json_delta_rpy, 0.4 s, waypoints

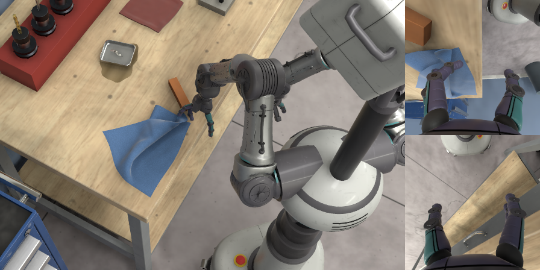R 274 30 905, 0 0 -100, 0 100 0, 83, tips 0 -50 96, 8 49 97, -8 49 97. L 281 235 941, -19 26 -95, -83 -56 2, 73, tips 0 50 95, 8 -18 96, -8 -50 96. Camera -440 510 2334, 43 -18 -88, -29 -96 5

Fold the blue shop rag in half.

{"right": {"position": {"x": 0.0, "y": 0.2, "z": 0.0}}, "left": {"position": {"x": 10.5, "y": 7.9, "z": 7.6}, "rotation": {"roll": -8.0, "pitch": -0.7, "yaw": 3.8}, "grip": 0.54, "thumb": {"thumb_x": 0.0, "thumb_y": -18.1, "thumb_z": 1.1}, "index": {"index_x": 0.0, "index_y": 0.8, "index_z": 0.0}, "middle": {"middle_x": 0.0, "middle_y": 21.5, "middle_z": 0.8}}}
